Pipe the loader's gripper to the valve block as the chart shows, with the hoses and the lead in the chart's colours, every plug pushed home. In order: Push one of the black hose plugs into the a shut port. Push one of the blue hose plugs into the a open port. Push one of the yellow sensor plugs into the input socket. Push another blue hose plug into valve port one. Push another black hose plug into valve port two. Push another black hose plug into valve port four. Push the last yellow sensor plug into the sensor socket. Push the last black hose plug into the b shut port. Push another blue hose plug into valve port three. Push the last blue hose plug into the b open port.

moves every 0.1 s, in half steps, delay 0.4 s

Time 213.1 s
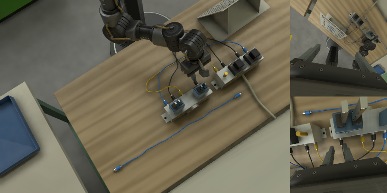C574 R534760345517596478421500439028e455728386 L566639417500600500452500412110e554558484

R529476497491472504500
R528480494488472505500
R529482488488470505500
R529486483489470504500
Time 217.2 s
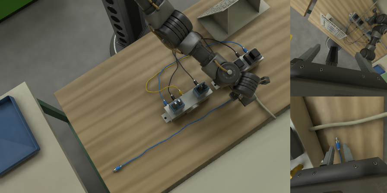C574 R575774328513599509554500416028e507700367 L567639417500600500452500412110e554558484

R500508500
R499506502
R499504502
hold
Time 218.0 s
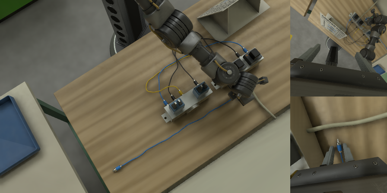C574 R575778329513599509554500416028e507700367 L567639417500600500452500412110e554558484

R500500500500500500472
hold
hold
hold
hold
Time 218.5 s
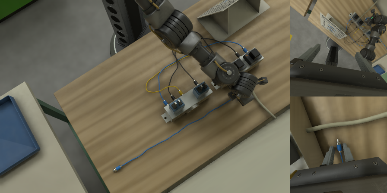C574 R575778329513599509554500416028e507700367 L567639417500600500452500412110e554558484

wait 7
R502488501498502499500
R503476499
R501462498497502496500
R498450495496504496500
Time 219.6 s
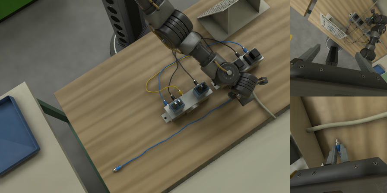C574 R575778329513599509554500416012e507700366 L567639417500600500452500412110e554558484

R496440494496508496500
R496434494494510495500
R493434492492510494500
R490434488488512492500
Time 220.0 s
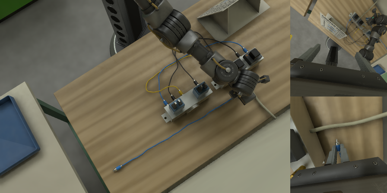C574 R575772329515599507552498415012e506703369 L567639417500600500452500412110e554558484

R487434482488516489500
R483436480487518487500
R479436476485520486500
R477438475484520487500
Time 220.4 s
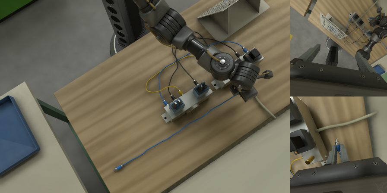C574 R574759327520598500546491412012e502708374 L567639417500600500452500412110e554558484

R476440472484518487500
R474446471483518489500
R471452469485516490500
R467456468486516493500
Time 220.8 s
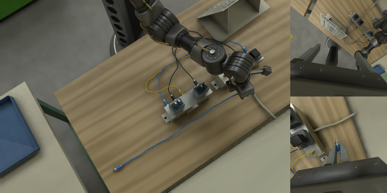C574 R570745323529595487532477408012e497712377 L566639417500600500452500412110e554558484

R458458468486514493500
R452462467486514493500
R449464463486514493500
R450466461487514495500
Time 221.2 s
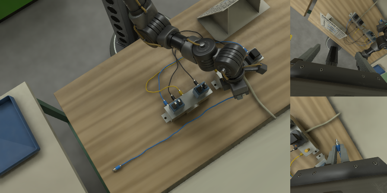C574 R564733316533590470517464408012e489716374 L567639417500600500452500412110e554558484

R446470457487514495500
R441474457488512496500
R439478456488512496500e450502475
R441480457489514499500
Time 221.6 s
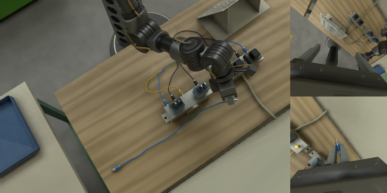C574 R555726309534585459507455411012e482718371 L566639417500600500452500412110e554558484

R441486457491514500500
R442494460494514499500
R444496460496514500500
R445496463496514500500
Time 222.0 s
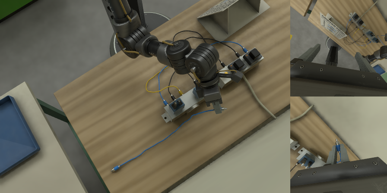C574 R541720299531580448496446416012e469718364 L567639417500600500452500412110e554558484

R442496464496514500500
R438496467496514500500
R438494464495514502500
R438494464496512503500
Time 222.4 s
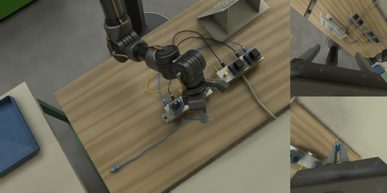C574 R530719292526578443489444418012e463718362 L566639417500600500452500412110e554558484

R437494466497512501500
R437498468497514501500
R438498467497514501500
R437500466497512501500
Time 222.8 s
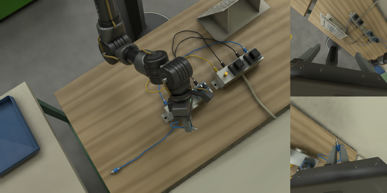C574 R515718283519576438480441422012e454718359 L566639417500600500452500412110e554558484

R442500468498512499500
R449500472497510501500
R458500477499508502500
R470498485500506500500
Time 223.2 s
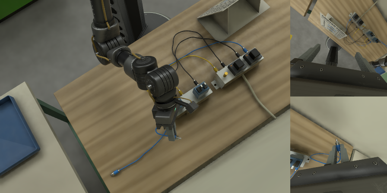C574 R504717277514575435474440425012e450718359 L567639417500600500452500412110e554558484

R484498492500504500500
hold
hold
hold
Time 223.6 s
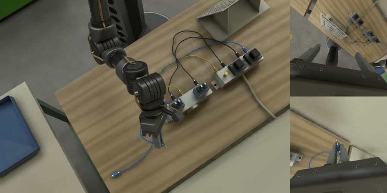C574 R494718272510574434469439427012e446718359 L566639417500600500452500412110e554558484

hold
hold
hold
hold
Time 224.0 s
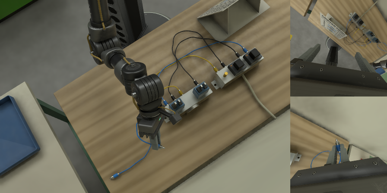C574 R492718271509574434469439427012e446717359 L567639417500600500452500412110e554558484

hold
hold
hold
hold
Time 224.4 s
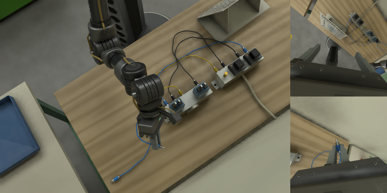C574 R492718271509574434469439427012e446717359 L566639417500600500452500412110e554558484

hold
hold
hold
hold
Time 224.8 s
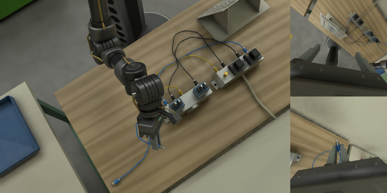C574 R492718271509574434469439427012e446717359 L566639417500600500452500412110e554558484

hold
hold
hold
hold
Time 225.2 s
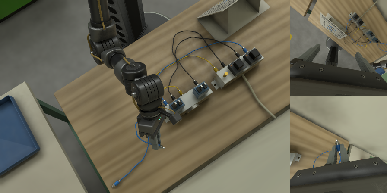C574 R492718271509574434469439427012e446717359 L566639417500600500452500412110e554558484

hold
hold
hold
hold
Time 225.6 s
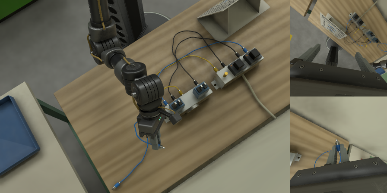C574 R492718271509574434469439427012e446717359 L566639417500600500452500412110e554558484

hold
hold
hold
hold
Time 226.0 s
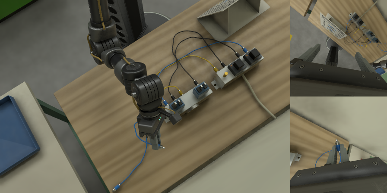C574 R492718271509574434469439427012e446717359 L566639417500600500452500412110e554558484

hold
hold
hold
hold
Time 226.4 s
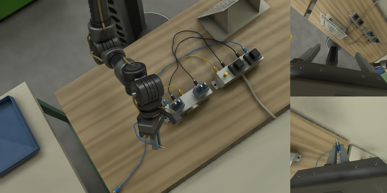C574 R492718271509574434469439427012e446717359 L566639417500600500452500412110e554558484

hold
hold
hold
hold
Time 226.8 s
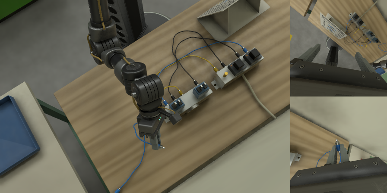C574 R492718271509574434469439427012e446717359 L566639417500600500452500412110e554558484

hold
R488500505501502498500e485498499
R473504509501506498500
R457510514501512498500
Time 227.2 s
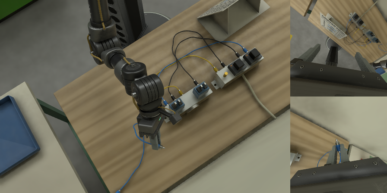C574 R492718271509574434469439427012e446717359 L566639417500600500452500412110e554558484

R444514517501516498500
R436518524503516499500e452508525
R435522532503516499500
R439524536503514499500
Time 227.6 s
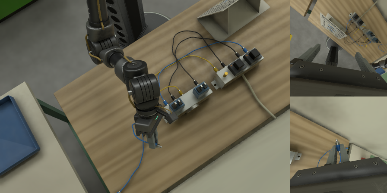C574 R489718272508575434466440428012e444717359 L567639417500600500452500412110e554558484

R448524536504512497500
R457524541504508497500
R463528546503504499500
R470528550503502499500
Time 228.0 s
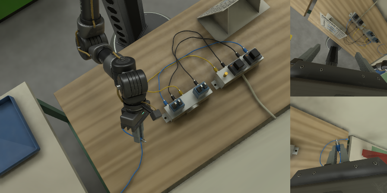C574 R476723278501575434457441432012e433719364 L566639417500600500452500412110e554558484

R477532555
R482534563504500502500
R486536567504500502500
R488538568504500500500
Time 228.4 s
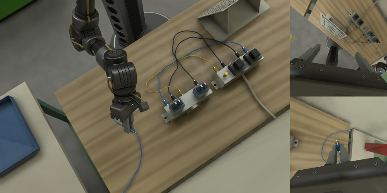C574 R467728287499577436453443433012e425721374 L567639417500600500452500412110e554558484

R491538567
R497536568504500500500e412442484
R501534570e413428459
R504534567504500500500e434432449
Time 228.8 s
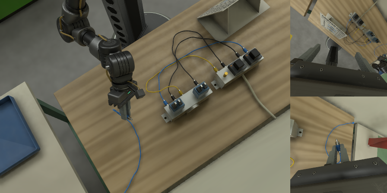C574 R464735300498578438453444432012e413720383 L566639417500600500452500412110e554558484

R508532564505498498500e455436439
R511526562506498496500
R516522562506496496500
R519520564505494494500
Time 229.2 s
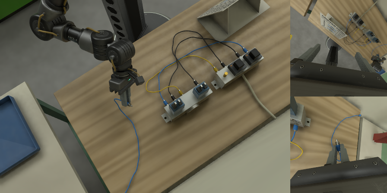C574 R463744316498579439453446431012e391703376 L566639417500600500452500412110e554558484

R524520564506494492500
R530520565508492493500
R536520565509490491500
R544516565507488490500
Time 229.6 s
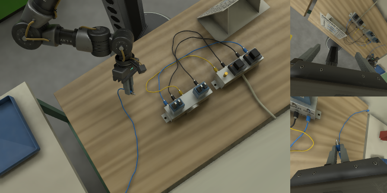C574 R465748327501581442453449428012e387694366 L566639417500600500452500412110e554558484

R548514565508488488500
R550514565510488489500
R552512566510488489500
R552510562510488489500
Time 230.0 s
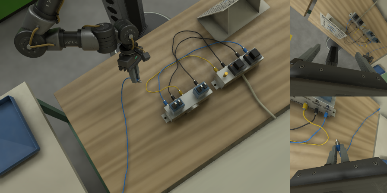C574 R471752340510584446455455423012e391691357 L566639417500600500452500412110e554558484

R552510557510486489500
R551510555511486492500
R553510554513488493500
R552510553514490494500
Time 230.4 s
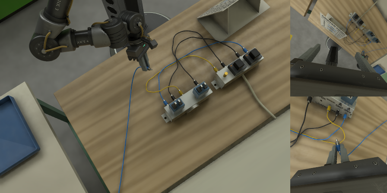C574 R482754354521586453458464417012e400699357 L566639417500600500452500412110e554558484

R553506549513488493500
R552506548512488495500
R550506548512486495500
R552508548513486496500
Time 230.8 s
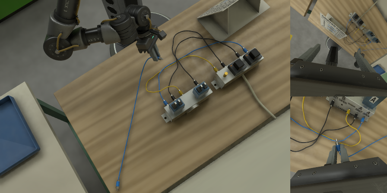C574 R493757365529588462464473410012e407707361 L567639417500600500452500412110e554558484

R556506548513486496500e508542600
R554506548513486496500e510550657
R553502542512488495500e532546691
R550500539511488496500e558534700
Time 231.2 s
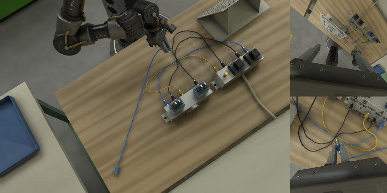C574 R504758376536589473472483406012e412714369 L566639417500600500452500412110e554558484

R546500537512488499500
R537502528509490500500
R528502516507492499500
R515502505
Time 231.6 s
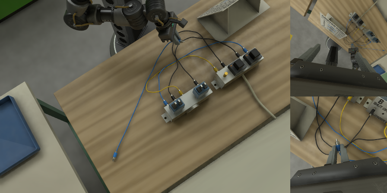C574 R515760386541590486481493402012e416723399 L566639417500600500452500412110e554558484

R505500507
R497500501
hold
hold
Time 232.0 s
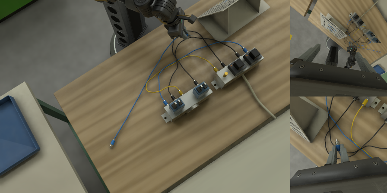C574 R523760392542591495489500401012e432725431 L567639417500600500452500412110e554558484

hold
hold
hold
R506500492
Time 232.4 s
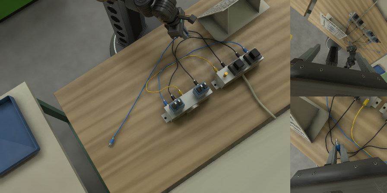C574 R523760392542591495489500401012e433725432 L566639417500600500452500412110e554558484

R513500487497502501500
R522502482
R525504472495504502500
R534504472496508503500
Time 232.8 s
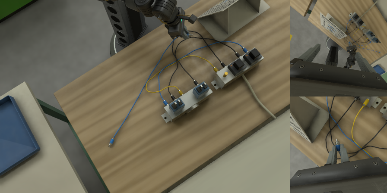C574 R523760392542591495489500401012e433725433 L567639417500600500452500412110e554558484

R531506462495510506500
R536508469500510504500
R537510472500512504500
R539508475502516505500
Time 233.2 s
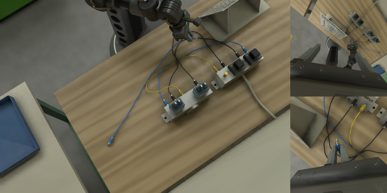C574 R528761387541591491485497401012e435727422 L567639417500600500452500412110e554558484

R540506473503518508500
R541508476506520510500
R540510478508522511500
R539510480508524511500
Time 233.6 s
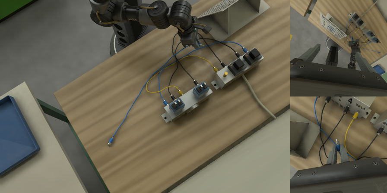C574 R535763380537592487478496403012e440730406 L566639417500600500452500412110e554558484

R541510480511526510500
R541510480511526510500
R541510485512526508500
R539510486509528505500
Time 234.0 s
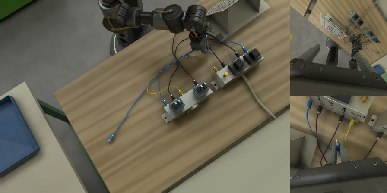C574 R544765375528595487463498407012e453730398 L566639417500600500452500412110e554558484

R538512492509528505500
R538512497506526501500
R539512502506526501500
R538512505505526498500
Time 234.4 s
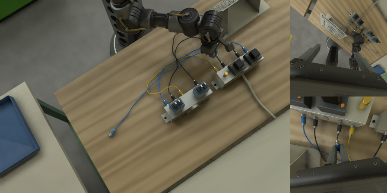C574 R553767371519598490446502416012e467728396 L567639417500600500452500412110e554558484

R537510507505526498500
R530510502503524499500
R522508496500522500500
R514506494500516500500
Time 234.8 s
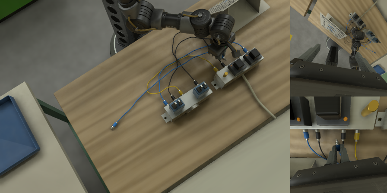C574 R561770371516598492430505429012e476726395 L566639417500600500452500412110e554558484

R508504493501512498500
hold
R501500498
hold
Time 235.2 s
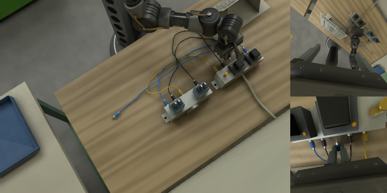C574 R567772371515598491419507442012e483723394 L567639417500600500452500412110e554558484

hold
hold
hold
R502496501
R504494502
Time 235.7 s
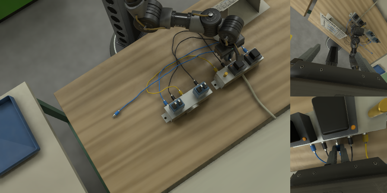C574 R567772370515598490417508445012e484723394 L566639417500600500452500412110e554558484

R503494499
R502498496
R502500496
R502500496
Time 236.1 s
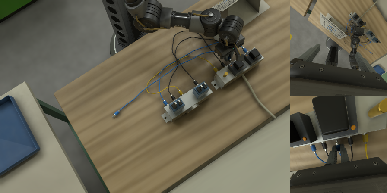C574 R568772370515598490417508444012e484723394 L567639417500600500452500412110e554558484

R504498497
R504498497
R504500496
R503500495
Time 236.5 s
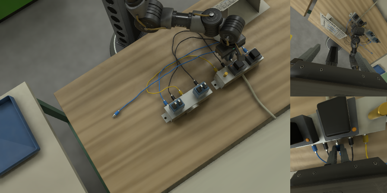C574 R568772369515598490417508444012e485723394 L567639417500600500452500412110e554558484

R504498496
hold
hold
hold
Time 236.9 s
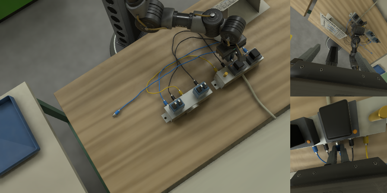C574 R569772369515598491417507445012e486722393 L566639417500600500452500412110e554558484

hold
R504498496
R506498492
R507498490
